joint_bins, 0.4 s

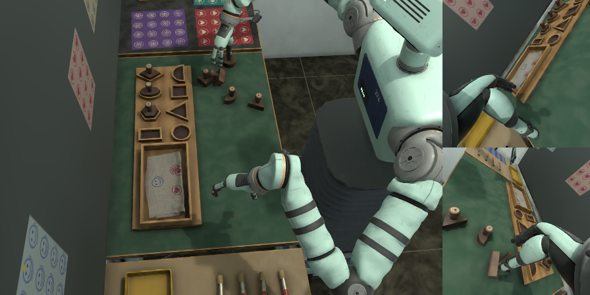R joints 25 80 -14 110 118 -72 -4, 455 -329 119, -6 2 -100, 64 77 -3, 45, tips 12 10 107, 19 66 109, 3 69 108. L joints 45 52 -28 129 79 -110 81, 472 173 138, 0 1 -100, -97 26 0, 81, tips 13 10 103, 18 -89 104, 3 -90 106. Torso joints 206. Base. Camera 581 623 1095, -7 -53 -85, -100 9 3

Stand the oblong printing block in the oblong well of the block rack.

160 108 106 82 180 75 92 248 128 128 128 128 128 128 128 132 127 128 128 128 128 128 128 128 255 128 128 128 128 128 128 128 128 128 128 128 128 128
